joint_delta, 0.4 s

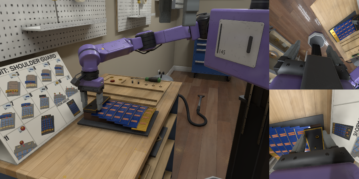R joints 73 30 104 62 41 106 -55, 628 -220 71, 0 -1 -100, 79 -61 1, 58. L joints 165 7 22 85 19 -102 53, 485 157 434, 0 0 -100, 0 -100 0, 94. Torso joints 740. Base. Camera 762 610 462, -34 -87 -36, -93 36 1

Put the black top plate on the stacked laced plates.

R494498500495500492500488 B500500500
